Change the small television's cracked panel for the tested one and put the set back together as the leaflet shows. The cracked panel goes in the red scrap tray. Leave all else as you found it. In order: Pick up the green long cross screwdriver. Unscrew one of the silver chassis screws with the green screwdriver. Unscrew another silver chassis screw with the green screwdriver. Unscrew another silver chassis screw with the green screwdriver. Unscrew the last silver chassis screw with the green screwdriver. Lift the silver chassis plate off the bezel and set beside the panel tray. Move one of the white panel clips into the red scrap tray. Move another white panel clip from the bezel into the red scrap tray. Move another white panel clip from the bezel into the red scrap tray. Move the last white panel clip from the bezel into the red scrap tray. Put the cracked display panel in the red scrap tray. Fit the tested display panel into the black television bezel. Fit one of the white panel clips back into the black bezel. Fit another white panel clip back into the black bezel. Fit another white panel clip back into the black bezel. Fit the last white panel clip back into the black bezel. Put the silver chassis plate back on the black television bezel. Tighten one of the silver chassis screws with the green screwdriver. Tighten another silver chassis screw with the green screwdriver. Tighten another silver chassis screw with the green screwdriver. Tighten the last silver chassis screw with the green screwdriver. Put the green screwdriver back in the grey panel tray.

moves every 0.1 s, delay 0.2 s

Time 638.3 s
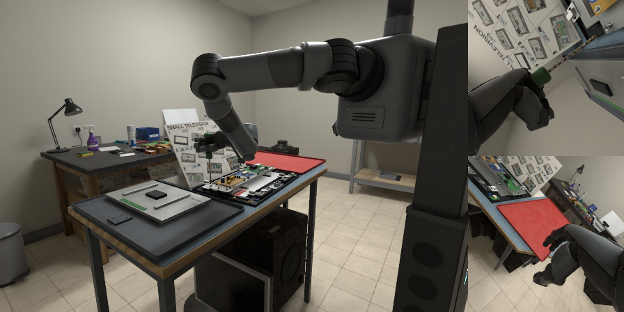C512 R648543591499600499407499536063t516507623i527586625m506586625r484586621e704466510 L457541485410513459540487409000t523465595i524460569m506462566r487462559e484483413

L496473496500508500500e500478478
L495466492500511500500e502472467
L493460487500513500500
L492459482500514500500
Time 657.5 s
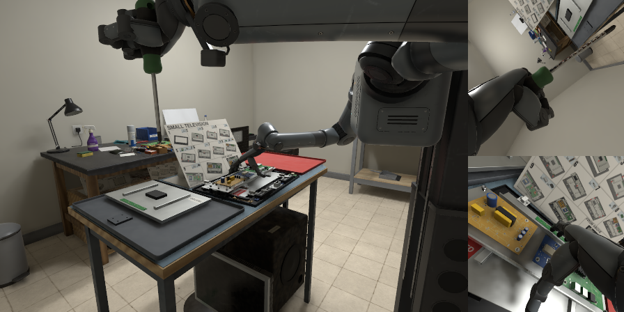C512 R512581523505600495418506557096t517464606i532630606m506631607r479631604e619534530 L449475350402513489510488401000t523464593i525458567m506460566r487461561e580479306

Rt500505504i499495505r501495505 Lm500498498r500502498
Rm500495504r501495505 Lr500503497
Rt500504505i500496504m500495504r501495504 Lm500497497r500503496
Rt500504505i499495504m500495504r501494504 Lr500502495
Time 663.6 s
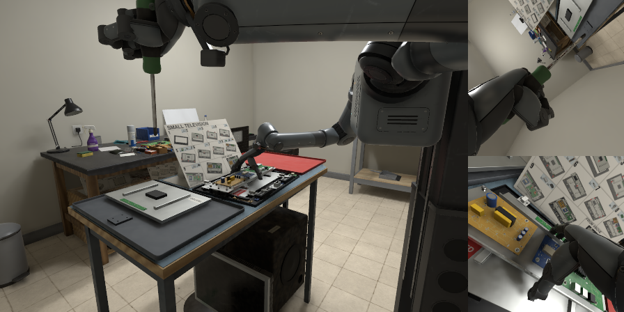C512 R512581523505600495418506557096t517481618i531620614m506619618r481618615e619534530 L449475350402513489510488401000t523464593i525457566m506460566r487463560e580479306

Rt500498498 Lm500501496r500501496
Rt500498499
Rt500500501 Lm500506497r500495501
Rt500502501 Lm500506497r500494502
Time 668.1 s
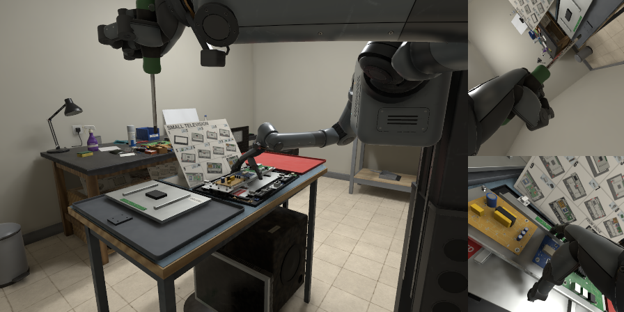C512 R512581523505600495418506557096t517481618i531620614m506619618r481618615e619534530 L449475350402513489510488401000t523465593i525456566m506460566r487462559e580479306

Lm500502498r500501499
Rt500497499i500499501m500499501r500499500
Rt500511504i500492504m500495502r500497501 Lm500506497r500496501
Rt500526506i499485506m500491502r500496502 Lm500506497r500495501
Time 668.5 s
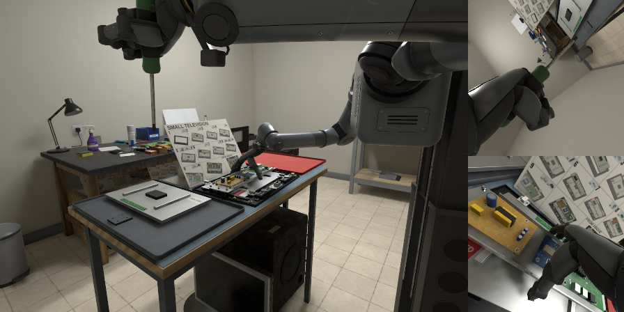C512 R512581523505600495418506557096t517482619i531620614m506619618r481618615e619534530 L449475350402513489510488401000t523465594i525456566m506456566r487464559e580479306

Rt500534505i499481506m500489502r500496502 Lm500506497r500495502
Rt500527503i499484505r500496502 Lm500504495r500499500
Rt501525501i499482506m500489503r500495502 Lm500501494r500502500
Ri499482506 Lm500498496r500503499
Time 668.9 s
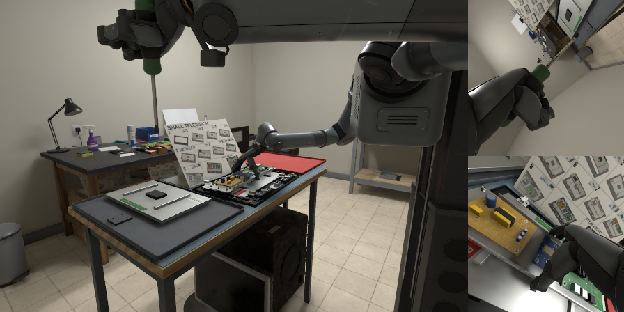C512 R512581523504600495418506557096t517495623i530614617m506614619r481615616e619534530 L449476350402513489510488401000t523465594i525456566m506462566r487460560e580479306

Ri499482506 Lm500496498
Ri499483506 Lm500495500
Lm500494501
Rt501527502i499482506
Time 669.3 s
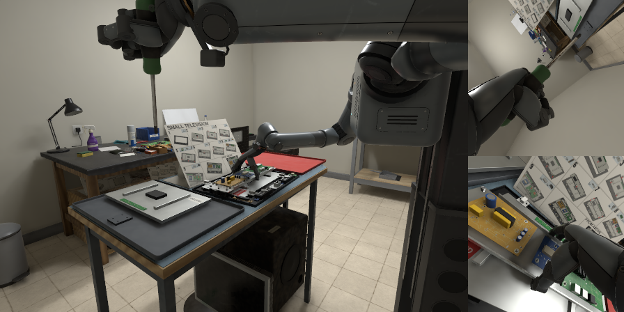C512 R512581523504600496418506557096t516495623i530613618m506613620r481614617e619534530 L449476350402513489510488401000t523465594i525455566m506463565r487462560e580479306

hold
Rt502528501i499481505m500489503 Lm500502497
Lm500504495
hold
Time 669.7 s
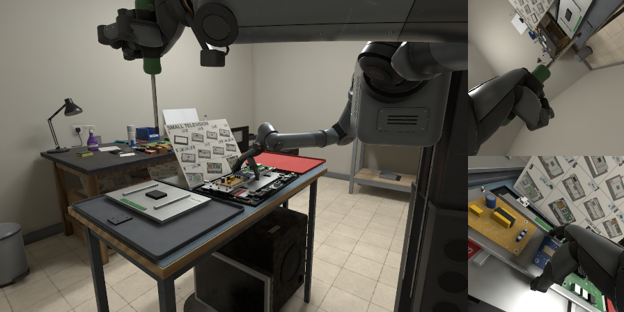C512 R512580523504600496418505557096t516495623i530613619m506613620r481614617e619534530 L449476350402513489510488401000t523465594i525455567m506458567r487462560e580479306

Lm500504495
Lm500503494
Lm500502493
Rt502529501i499482506r500496501
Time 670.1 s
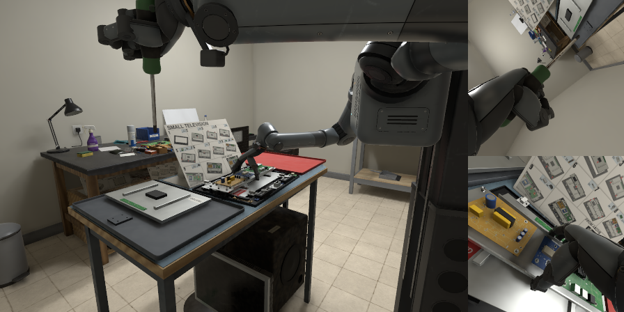C512 R512580523504600496418505557096t517495623i530613618m506612621r481614617e619534530 L449476350402513489510488401000t523465594i525456566m506460566r487462560e580479306

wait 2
R501501499
R500500500i499481505r500497501
R500499500i499481505r499497501
R500498500i499481505r499497501
R500496500i499482505r499497501
R500495499i499482505r499497501
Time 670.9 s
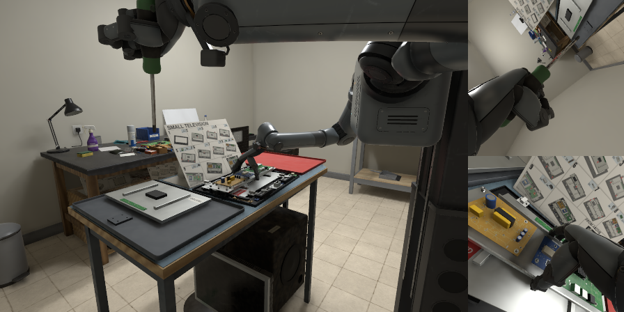C512 R512580523504600496418506557096t517495623i530613619m506612621r481614616e619534530 L449476350402513489510488401000t523465594i525456566m506461566r487462560e580479306

R501495499i499482505r499497501
R501494500i499482505r499497501
R501494500i499482506r499497501
R501494500t502530501i499482505r499497501
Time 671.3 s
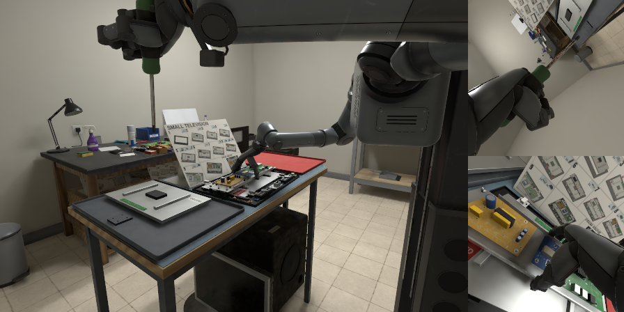C512 R512580523505600495418507557096t517495623i530613619m506612621r481614616e618534530 L449476350402513489510488401000t523465594i525456566m506461566r487462560e580479306

R500495500i499482505m500490502r499497501
Ri499482505r499497501
R500497500i500483505r499497501
Ri500483505r499497501
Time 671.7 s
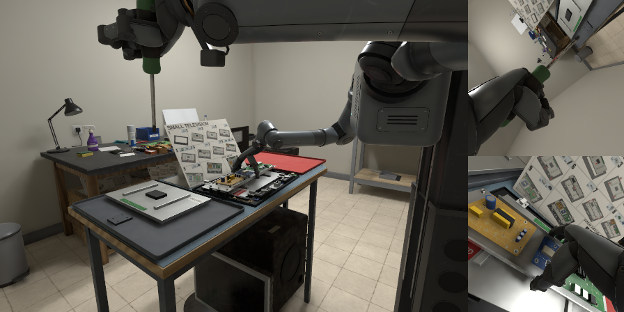C512 R512579523505600495418507557096t517495623i530612619m506612621r481614616e618534530 L449475350402513489510488401000t523465594i525456566m506461566r487462560e580479306

Ri500483505r499497501
Ri500483505r499497501
Ri500483505r499497501
R500496499i500483505r499497501
R500495499i500483505r499497501
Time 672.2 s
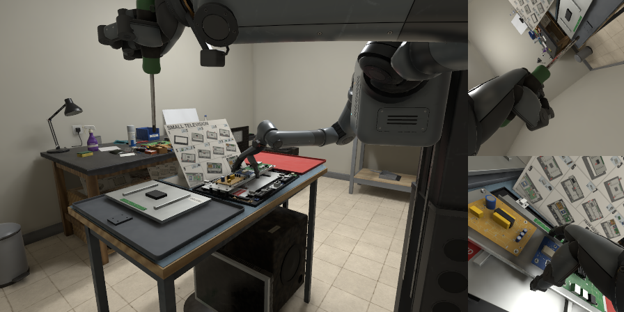C512 R512578523505600495418507557096t517495623i530612619m506612621r481614616e618534530 L449476350402513489510488401000t523464594i525456566m506461566r487462560e580479306

R500494500499500501500i500483505r499497501
R501493500i500483505r499497501
R501493500i500483505r499497501
R500494501i500483505r499497501
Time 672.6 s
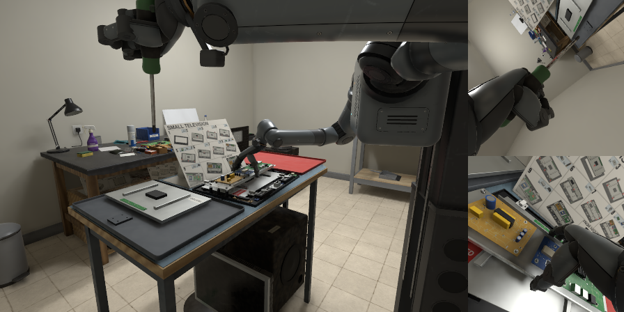C512 R512577523504600494418507557096t517495623i530612619m506612621r481614616e618534530 L449476350402513489510488401000t523464594i525456566m506461566r487462560e580479306

R500493501t501531501i500483505r499497501
R500492500i500483505r499497501
R501492499i500483505r499497501
R501493499i500483505r499497501
